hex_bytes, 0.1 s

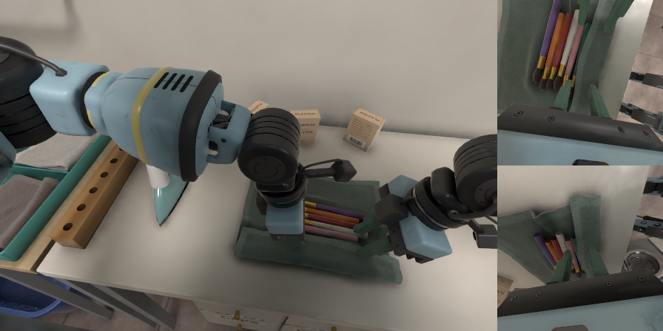R 201 401 180, -35 94 5, -15 0 -99, 32. L 87 401 198, 29 96 -5, -15 0 -99, 32. Base. Head 9 49. Camera 1277, 0 75 66, 100 0 0

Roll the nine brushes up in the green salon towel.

80584A848800800800B507EB842841800800800B5A800800800800800
